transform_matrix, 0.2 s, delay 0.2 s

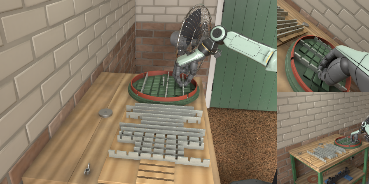R 399 -284 34, 6 -2 -100, 95 -30 6, 0, tips 19 48 147, 30 67 149, 8 67 149, -13 52 67. Base. Camera 776 733 514, -14 -88 -44, -99 16 -1
matrix: 0.304 0.951 0.060 0.399 0.953 -0.303 -0.018 -0.284 0.002 0.062 -0.998 0.034; gripper: 0.000; thumb: 0.019 0.048 0.147; index: 0.030 0.067 0.149; middle: 0.008 0.067 0.149; ring: -0.013 0.052 0.067
base: 0.000 0.000 0.000

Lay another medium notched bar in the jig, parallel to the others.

matrix: 0.304 0.951 0.061 0.400 0.953 -0.304 -0.019 -0.284 0.001 0.064 -0.998 0.031; thumb: 0.021 0.065 0.140; index: 0.028 0.058 0.146; middle: 0.007 0.058 0.144
